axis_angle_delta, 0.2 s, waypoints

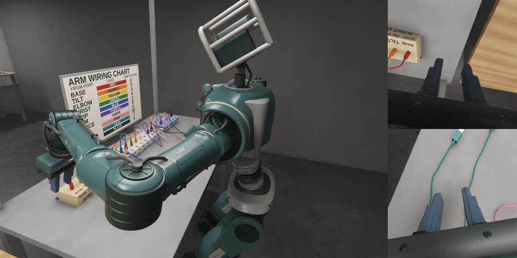R 259 -395 139, -9 43 -90, 80 56 20, 30. L 446 410 213, 34 0 -94, 0 100 0, 30. Base. Camera -63 753 598, 30 -87 -39, -94 -33 3

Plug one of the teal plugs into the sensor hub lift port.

right position: -2.1 5.0 -1.4; rotation: 0.45 0.33 -0.83 18.1
left position: 0.0 0.0 0.0
base: 0.0 0.0 0.0
